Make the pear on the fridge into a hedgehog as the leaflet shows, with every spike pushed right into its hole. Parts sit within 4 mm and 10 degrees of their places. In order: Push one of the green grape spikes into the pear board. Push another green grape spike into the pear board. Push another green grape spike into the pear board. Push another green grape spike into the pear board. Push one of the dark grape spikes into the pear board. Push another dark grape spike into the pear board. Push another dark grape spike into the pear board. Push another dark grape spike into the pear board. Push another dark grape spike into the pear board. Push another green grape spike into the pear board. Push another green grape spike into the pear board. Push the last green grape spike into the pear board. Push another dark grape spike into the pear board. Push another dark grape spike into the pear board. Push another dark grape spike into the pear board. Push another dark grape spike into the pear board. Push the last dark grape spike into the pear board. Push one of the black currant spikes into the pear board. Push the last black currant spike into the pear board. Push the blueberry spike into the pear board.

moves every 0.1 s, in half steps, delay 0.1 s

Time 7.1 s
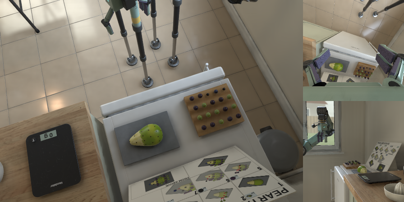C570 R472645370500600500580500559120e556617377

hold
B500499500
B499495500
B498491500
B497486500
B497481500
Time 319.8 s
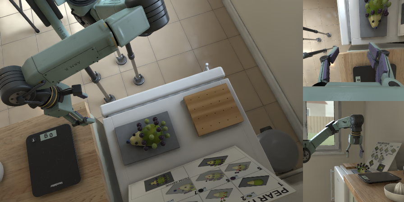C570 R436667305529595507524500403080e491614354

hold
hold
hold
hold
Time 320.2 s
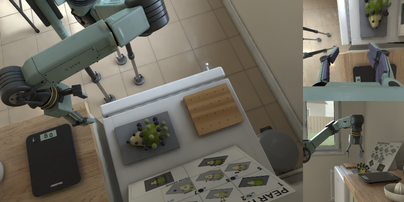C570 R436667305529595507524500403080e491614354

hold
hold
hold
hold
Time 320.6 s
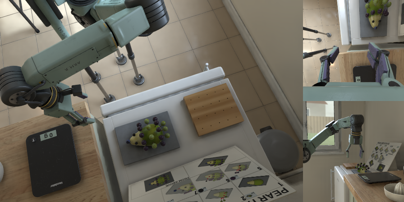C570 R436667305529595507524500403080e491614354

done
